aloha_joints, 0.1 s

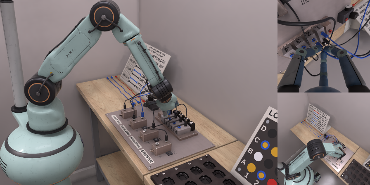R joints 36 35 113 78 44 -131, 505 -174 113, 56 40 -73, 65 33 68, 7, tips 0 -15 147, 9 5 147, -9 4 147. Torso joints 318. Camera -279 -1015 755, 53 73 -44, 81 -59 -2
[0.636, 0.605, 1.970, 1.354, 0.777, -2.291, 0.05, 0.000, -0.015, 0.147, 0.009, 0.005, 0.147, -0.009, 0.004, 0.147, 0.318]

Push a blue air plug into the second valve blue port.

[0.652, 0.630, 1.971, 1.412, 0.818, -2.363, 0.04, 0.000, -0.016, 0.146, 0.007, 0.004, 0.147, -0.007, 0.004, 0.147, 0.318]
